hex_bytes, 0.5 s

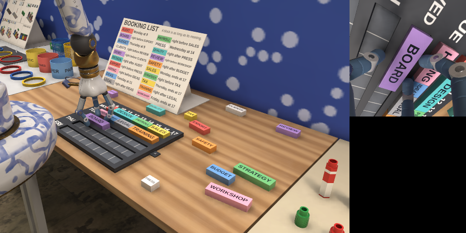R -246 481 973, 7 100 7, 68 -10 72, 48, tips 0 -44 147, 23 13 146, -23 13 147. Base. Camera 514, 0 44 90, 100 -1 0

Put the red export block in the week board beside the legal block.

7198DE65B7FC7FE81AA94800800800800800800800800800800800800
